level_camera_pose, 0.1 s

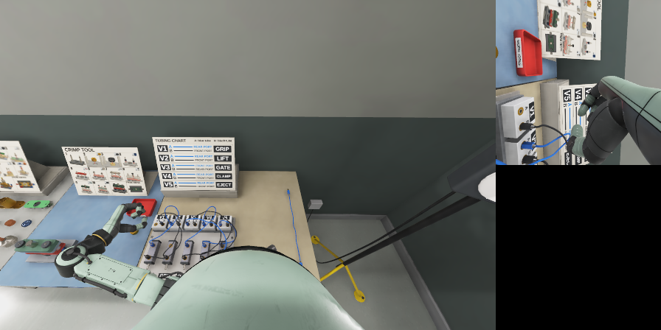R -451 714 331, 65 61 46, -45 -18 87, 9, tips 22 36 129, 23 76 131, 8 53 89, -13 49 80. Base. Head 0 49. Camera 903, 0 75 66, 100 0 0
R387679333565561546455482587009t500500500i500500500m500500500r500500500 B500500500 E500500

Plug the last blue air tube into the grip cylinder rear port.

R388672334556568547460473588009r500499501
